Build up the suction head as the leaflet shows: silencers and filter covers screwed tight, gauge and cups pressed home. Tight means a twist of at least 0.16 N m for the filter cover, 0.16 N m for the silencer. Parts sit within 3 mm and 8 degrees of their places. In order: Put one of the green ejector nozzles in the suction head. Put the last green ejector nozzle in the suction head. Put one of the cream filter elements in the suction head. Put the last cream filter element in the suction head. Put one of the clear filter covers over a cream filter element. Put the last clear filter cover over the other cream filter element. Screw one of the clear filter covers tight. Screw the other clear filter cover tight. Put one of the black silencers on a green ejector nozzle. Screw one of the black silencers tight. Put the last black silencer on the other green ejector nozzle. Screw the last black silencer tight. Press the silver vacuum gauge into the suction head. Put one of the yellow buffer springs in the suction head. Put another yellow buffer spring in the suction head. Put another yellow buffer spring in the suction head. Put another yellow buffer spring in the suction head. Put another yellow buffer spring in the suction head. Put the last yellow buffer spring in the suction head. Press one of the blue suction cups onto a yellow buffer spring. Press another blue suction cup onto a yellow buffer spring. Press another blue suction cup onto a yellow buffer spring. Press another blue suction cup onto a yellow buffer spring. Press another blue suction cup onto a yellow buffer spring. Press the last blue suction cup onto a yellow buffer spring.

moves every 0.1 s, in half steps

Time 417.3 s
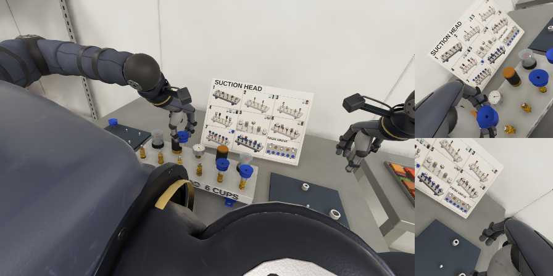C534 R593572340500600500533500594052t515513624i524580626m506580626r490540566l479539560e588535237 L485578365500600500439500421029t516477624i524433625m507433625r490457556l478458551e396532375

L581524459500504500500
L553530475
L522534489
L504524499
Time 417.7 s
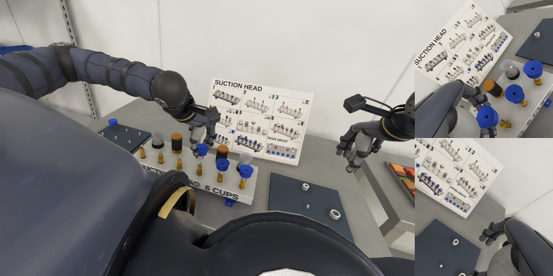C534 R593572340500600500533500594052t515513624i524580626m506580626r490540566l479539560e588536237 L499584358499600500437499422029t516477624i524433625m507433625r490457556l478458551e410536374

L498514501
L498508501
hold
L500502500
